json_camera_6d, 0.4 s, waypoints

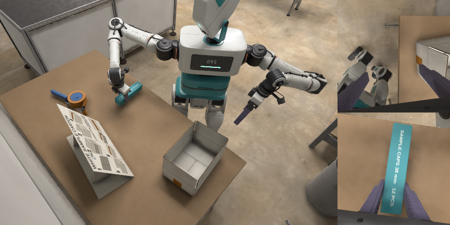R -281 -98 1377, -2 38 93, 76 60 -23, 44. L 371 14 1121, -31 62 72, -57 48 -67, 126. Base. Camera 1853, 3 -63 -78
{"right": {"position": [-0.281, -0.098, 1.377], "rotation": [0.645, -0.703, 0.299, 0.764, 0.602, -0.232], "gripper": 0.044}, "left": {"position": [0.371, 0.014, 1.121], "rotation": [0.757, 0.621, -0.205, -0.573, 0.479, -0.665], "gripper": 0.126}, "base": [0.000, 0.000, 0.000]}

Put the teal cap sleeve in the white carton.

{"right": {"position": [-0.232, -0.093, 1.272], "rotation": [0.905, -0.416, 0.093, 0.417, 0.821, -0.389], "gripper": 0.040}, "left": {"position": [0.372, 0.014, 1.121], "rotation": [0.756, 0.621, -0.204, -0.573, 0.479, -0.665], "gripper": 0.126}, "base": [0.000, 0.000, 0.000]}
